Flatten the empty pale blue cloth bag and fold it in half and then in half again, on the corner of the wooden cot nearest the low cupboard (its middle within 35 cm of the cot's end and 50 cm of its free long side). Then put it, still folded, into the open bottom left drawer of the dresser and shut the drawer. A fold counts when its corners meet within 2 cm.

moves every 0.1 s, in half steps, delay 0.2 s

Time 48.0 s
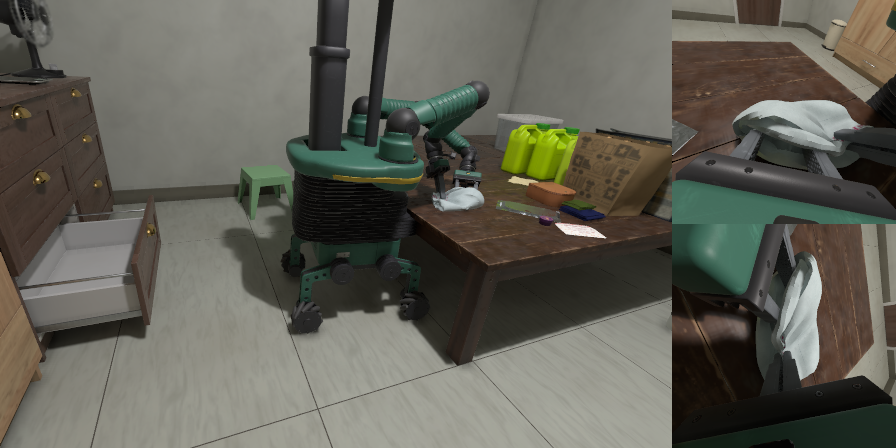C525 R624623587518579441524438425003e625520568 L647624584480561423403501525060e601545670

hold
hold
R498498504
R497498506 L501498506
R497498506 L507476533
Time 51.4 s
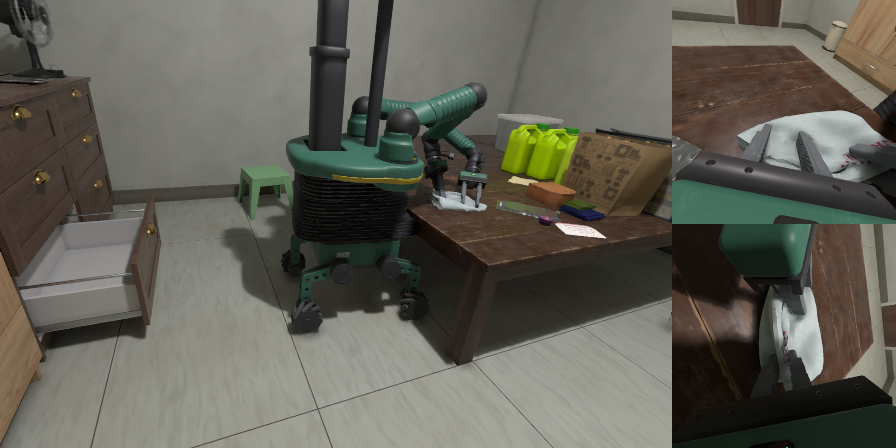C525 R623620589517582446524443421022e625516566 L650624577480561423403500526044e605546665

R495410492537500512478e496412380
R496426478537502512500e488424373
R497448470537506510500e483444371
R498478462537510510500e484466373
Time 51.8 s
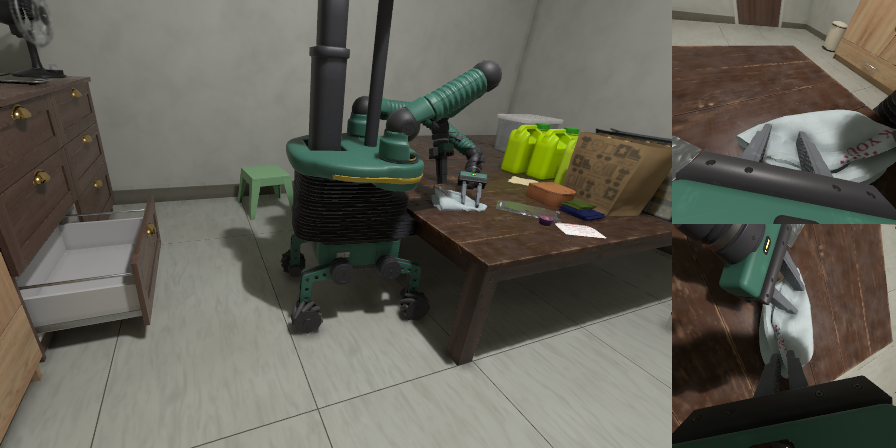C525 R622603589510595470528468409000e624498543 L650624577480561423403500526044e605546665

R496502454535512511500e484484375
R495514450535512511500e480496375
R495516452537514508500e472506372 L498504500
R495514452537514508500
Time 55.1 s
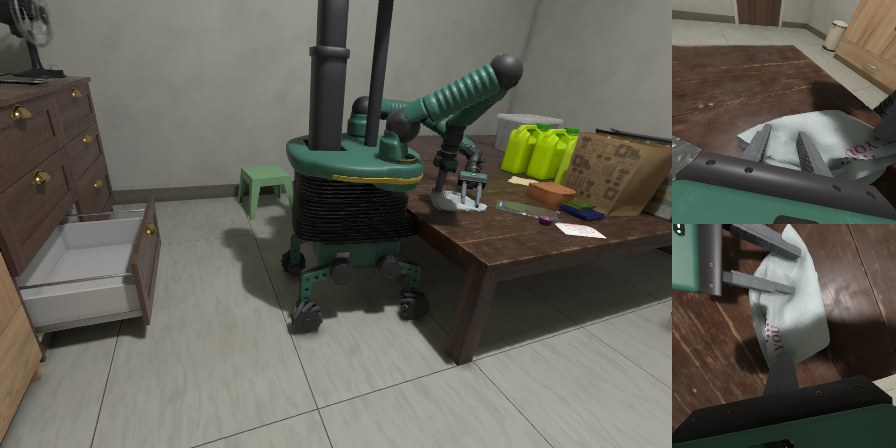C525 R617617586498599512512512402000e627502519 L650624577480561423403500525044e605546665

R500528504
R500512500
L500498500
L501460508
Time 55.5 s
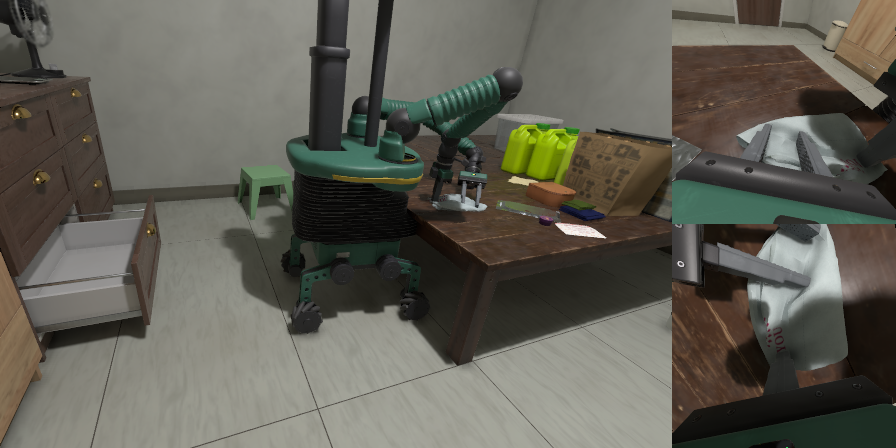C525 R617626589498599512512512401000e630507523 L650624577480561423403500525044e605546665

R500502500 L498420520
R500486500 L490414547
R500468500 L481436574
R498452498 L477454593
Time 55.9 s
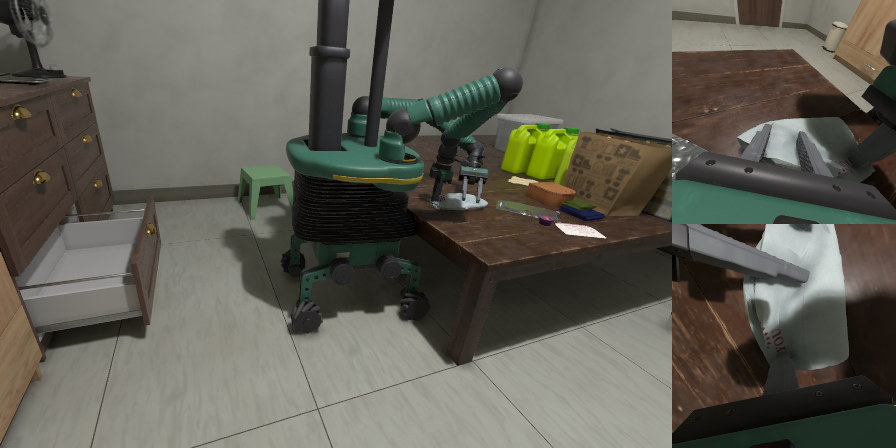C525 R617626589498599512512512402000e629506523 L650614580480562424403500525044e602537669

R498446498 L471462599
R498444498e482476476 L470466603
R502444496 L471468599
R514450475510500501500 L479476574
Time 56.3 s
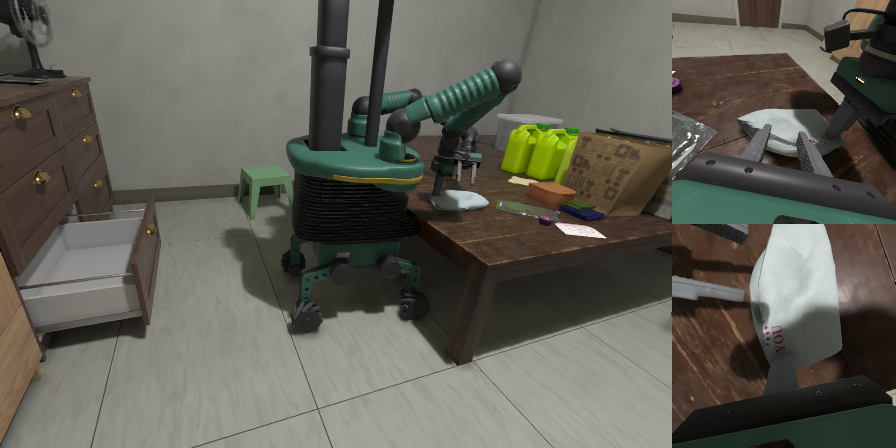C525 R617616589499599512512512402000e625499519 L645605599481562424403500525044e591531681

R527456449518500504500 L486484544
R539460426527500505500e440522343 L494492517
R546466415531500505540e427550328
R549480409530500503540e420572339
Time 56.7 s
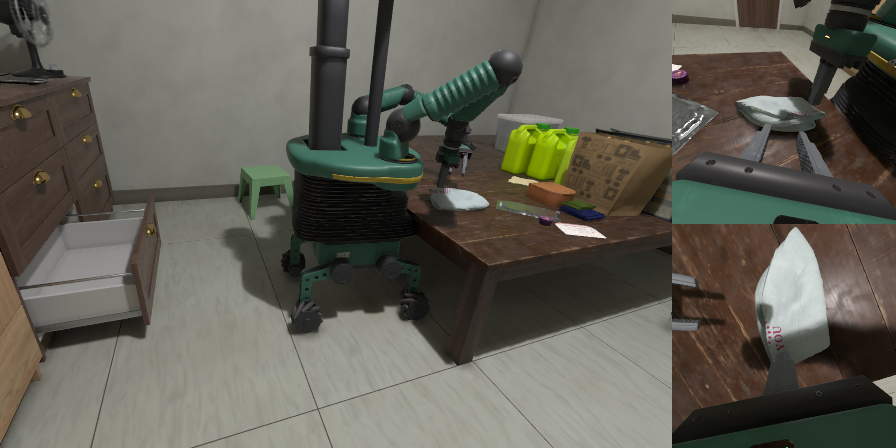C525 R620606582497598521512521403000e616498498 L642601613480561424403500525044e586528685

R551492409528500503540e421586365
R553502408526500503531e423594391
R553508408524500504500e427598413
R553508408524500504500
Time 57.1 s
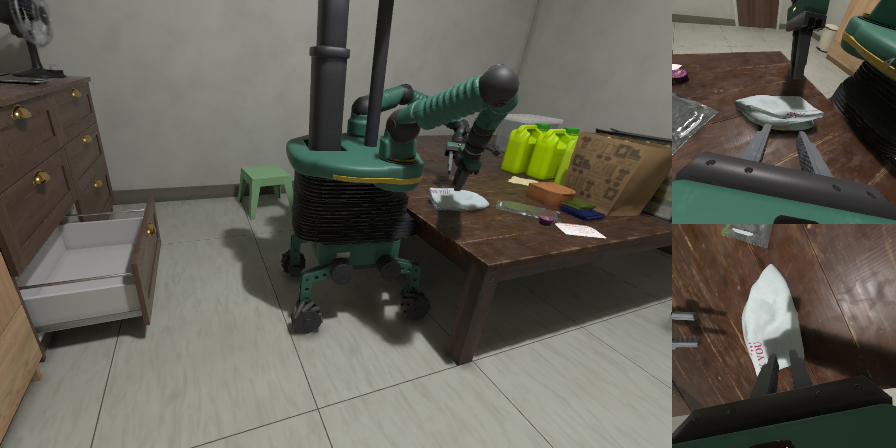C525 R631603563495591541511542410035e599514468 L642601613480562424403500525044e586529685

R550506415522500504500
R531504445514500503500
R510502479
hold
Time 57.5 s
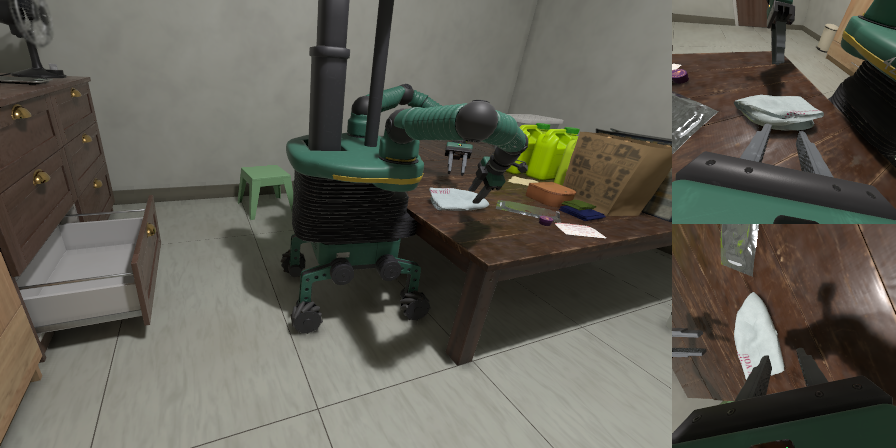C525 R641604545492582556510557418044e588530458 L642601613480562424403500525044e586529685

hold
hold
hold
R500496502
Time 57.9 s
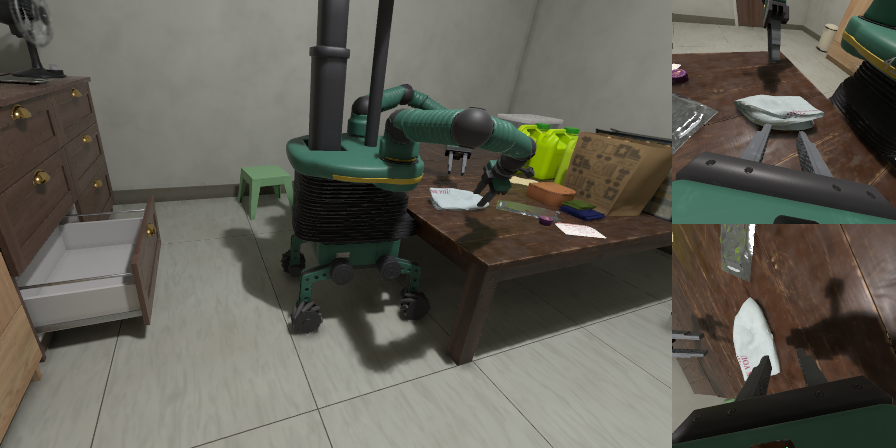C525 R642605544492582557510557419044e588530458 L642601613480562424403500525044e586529685

hold
hold
hold
R475494533488500497496e517466514 L496498484506494497531
R454490565475500494500e540424536 L495500468512490497500
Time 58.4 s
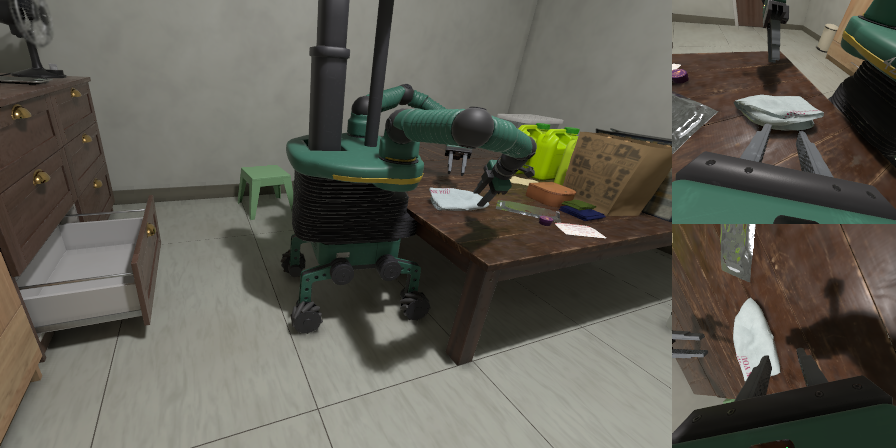C525 R642605544492582557510557419044e588530458 L642601613480562424403500525044e586529685

R445486580469500493500e558400559 L493500465516488496500
R445486580469500495500e566394578 L495502464516488496500
R443486578469500495500e570400600 L494502462516488496500e501464486
R445490576469500495500 L494502462514488497500
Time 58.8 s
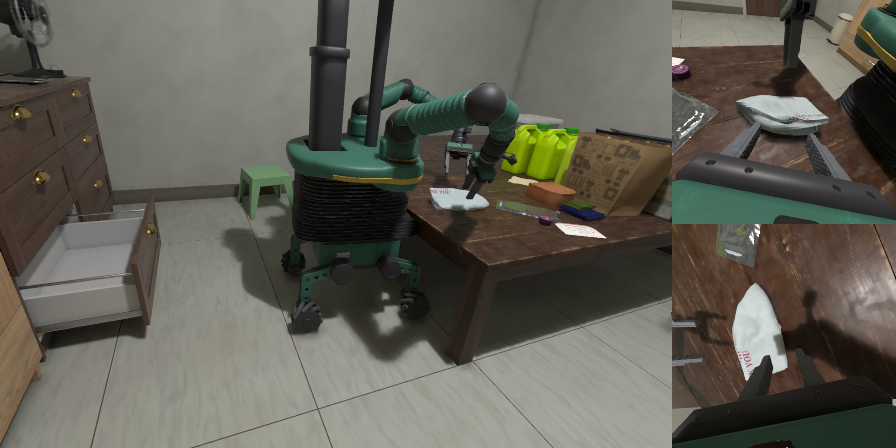C525 R632603559495592539512540409040e599511470 L641602605487569429402500518075e586521683

R451500573469500495500 L497506466510492497500
R458508568468500497500 L499510466504496500500
R464514564465500495500e561466653 L499514466
R467520557467500495500 L499518468
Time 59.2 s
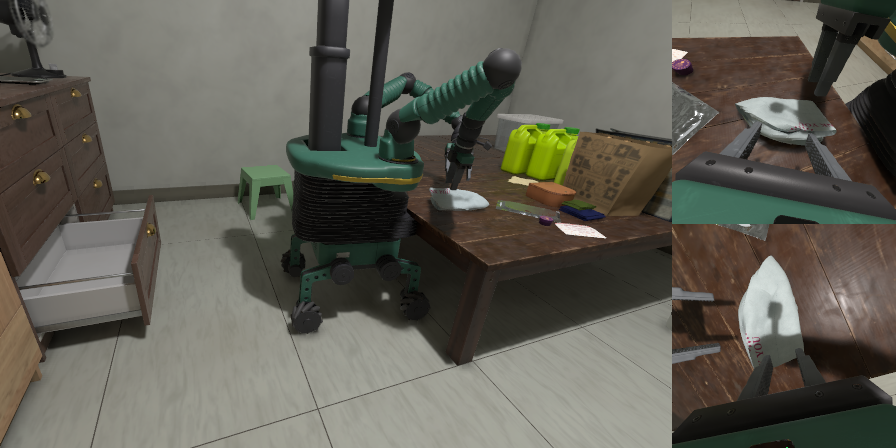C525 R622603574498599516513517402040e613494498 L641604598492574434401500512075e587516680

R476546541480500496500 L500542478
R488572521492500499500e543538574 L499568488
R497586506e543552548 L501580494
R498582502e538552537 L499574494
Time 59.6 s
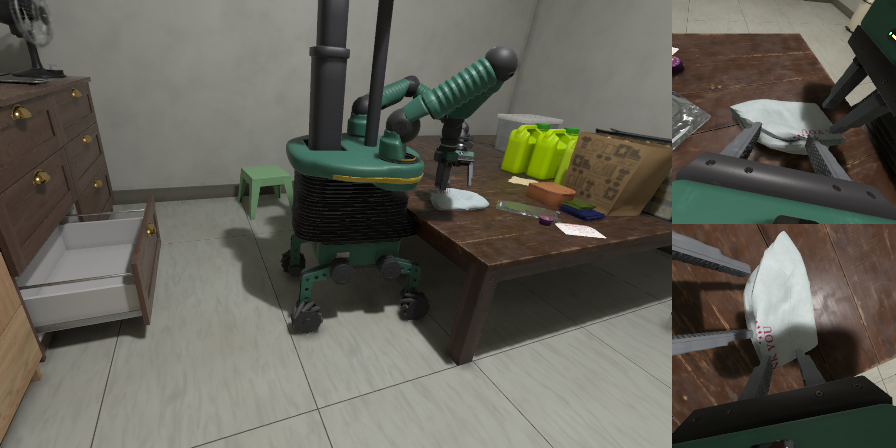C525 R618613583500600500512500401040e623496523 L641613593492574433401499512075e592522678

R498556500e524538524 L500552496
R498530498e511520511 L500528498
R498510498e504510504 L500510500
R498498498e500502498 L498494502
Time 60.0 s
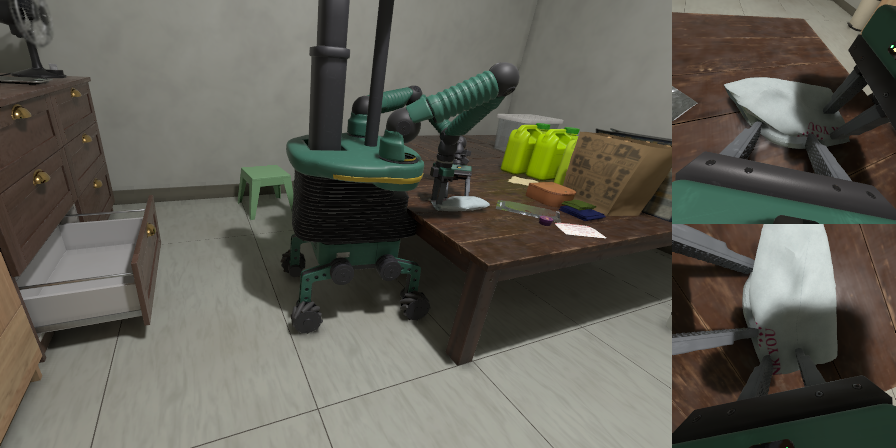C525 R618626584500600500513500401040e629504528 L641625592492574433401499512075e595530677

R498460498500500500500e484476483 L498460504
R500420498e468452463 L499422508
R503402488506498499500e456446438 L496406517500500498500
R510410475510498501500e451454412 L493414527496498500500
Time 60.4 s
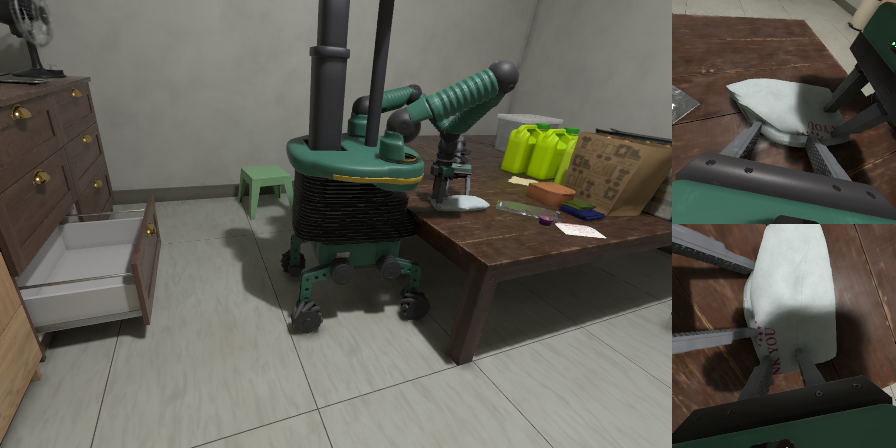C525 R618618584501600500512500401040e625499525 L641617593492574433401500512075e593524678

R523432450520500504500 L489434547490496501500
R533454426529500505500 L484454564488494501500
R540476414531500505500e432532334 L482474564488492501500
R542494412531500505500e430562342 L479490552488492501500
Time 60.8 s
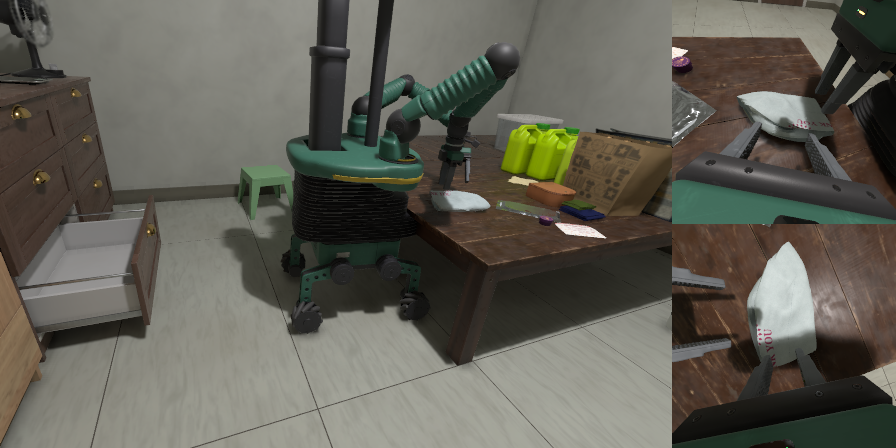C525 R622604574499599513513513402040e613492501 L639604603495571430400501508075e582518685

R543504409531500505500e426580356 L480502544488492501500
R540506414528500503500e424584383 L484504538488492501500
R525504445518500500500 L488500523
hold
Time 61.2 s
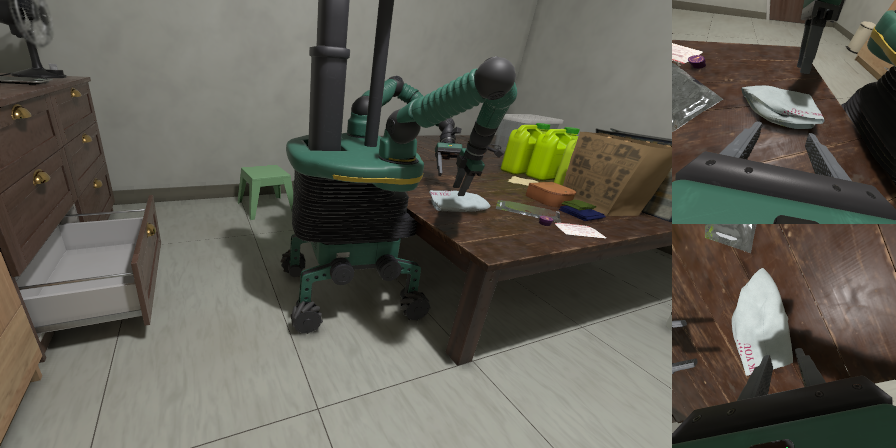C525 R631604556496594535512535407040e597507471 L635603613499565424400500502075e573522693

R500498498500500500500 L498498502
hold
hold
hold
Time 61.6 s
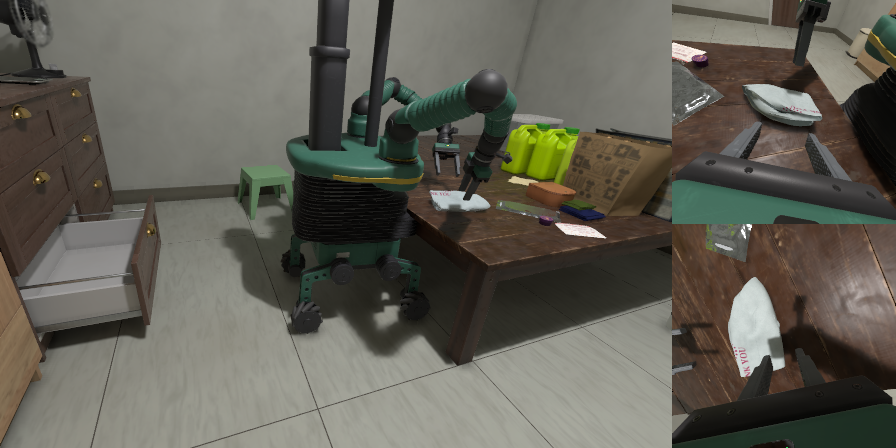C525 R632604553496593538512538408040e595510468 L634603614499564423400500502075e571523693

L500498500
hold
L500498500
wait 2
R496508502500500500460 L498498500501472534495
R493518507 L498498500501444568500
R489524509 L500498500500430582500
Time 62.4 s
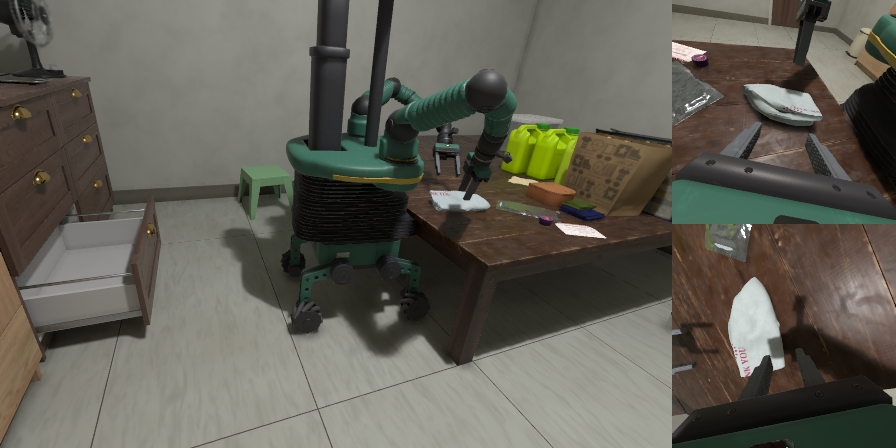C525 R632605553496593537512538408040e595510468 L635603614499564423400498500074e572521693

R489524509 L500498500500430582500
R489524507 L498498500502432582500
R489522507 L498498500502432582500
R489522509e517510506 L500496500500432582500
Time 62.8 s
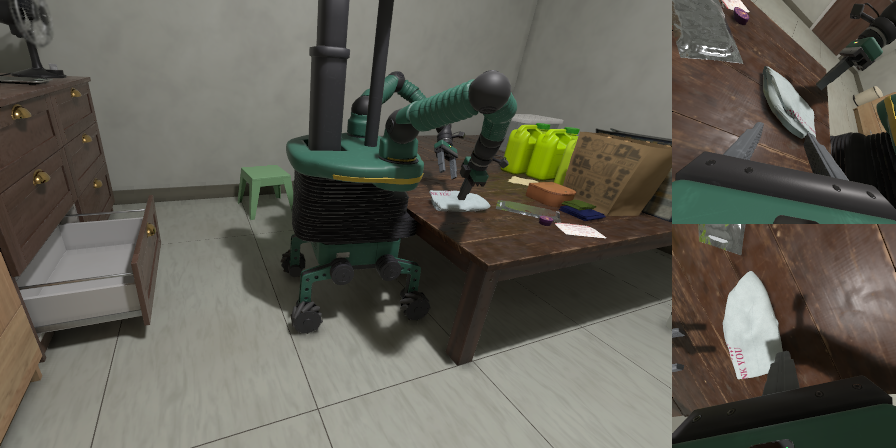C525 R630610555496593538512538408000e599511470 L635604614499564423430445455070e576512687

R489522507 L495498494499436576500
R492514505 L475512468501460548500
R496504502 L454528440
R500510504 L453540426500498502500
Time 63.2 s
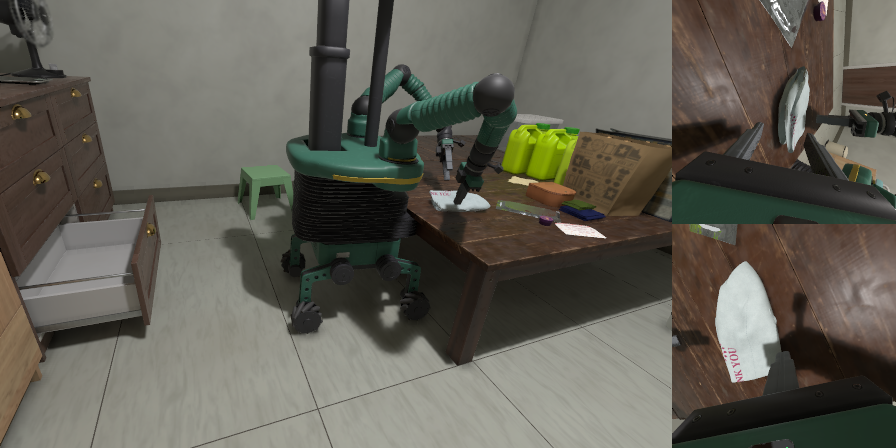C525 R628616557495593538512538408000e601512471 L634604613499564423495423436070e580506681

R501526506 L462546423
R499540510 L477546426
R497544510e534526515 L489542431
R499528508e523520510 L498526436
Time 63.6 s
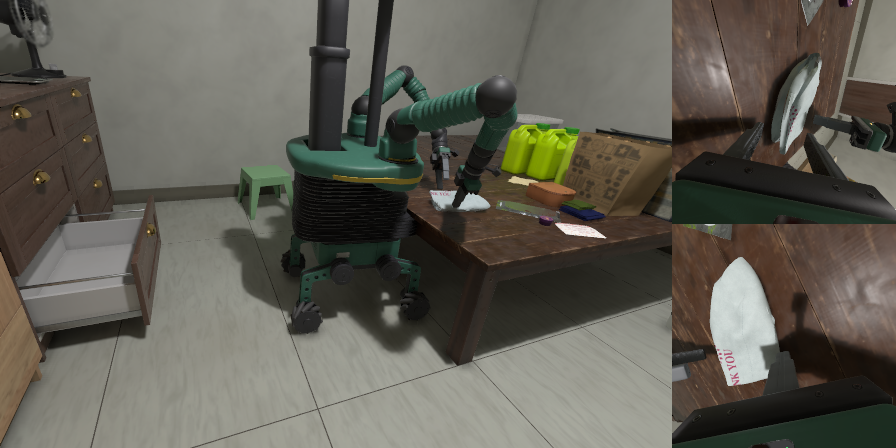C525 R628620558496593537512538408000e605514473 L625613597498564423500423436070e585512680

R500510504e511508505 L499510446502500498460
Re505502506 L499504470502500498460
L499510490498500500460
L500512504498498500460
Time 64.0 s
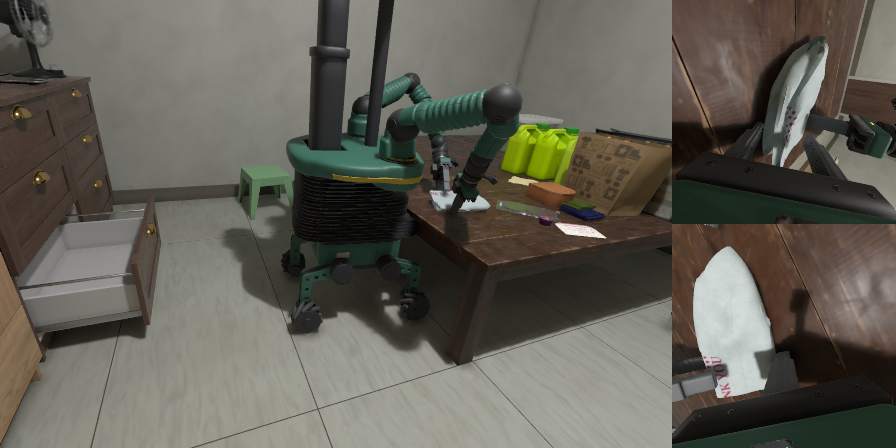C525 R628625559496593538512538408000e608517474 L625618585499565424499424435056e591516676

L499510506500500500466
hold
hold
hold
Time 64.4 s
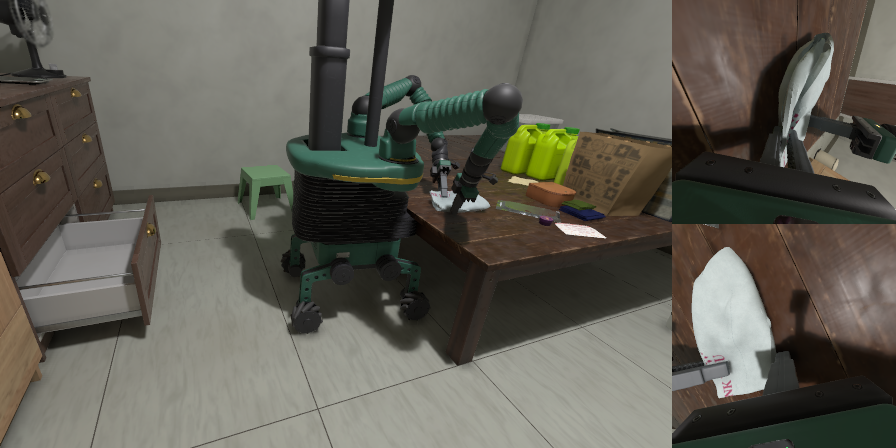C525 R628625559496593538512538408000e608517474 L625621585499564424499424436004e592518676

L500498500
hold
L498498500
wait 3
R499466486 L498468502
R499434470e443468473 L498436504500498498500
R496416456e422466463 L495418509
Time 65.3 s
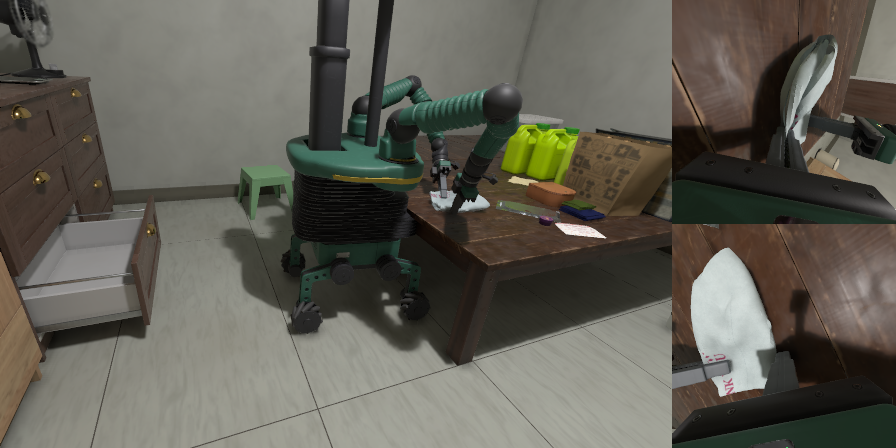C525 R628625559496593538512538408000e606515473 L625621585498564424499424436003e591517676

R493414452e414474462 L493418513
R495414446e410478467 L496420517498502500500
R497416446500498500500e417486474 L494420521
R506424455498490496500e440490482 L493424535498496500500
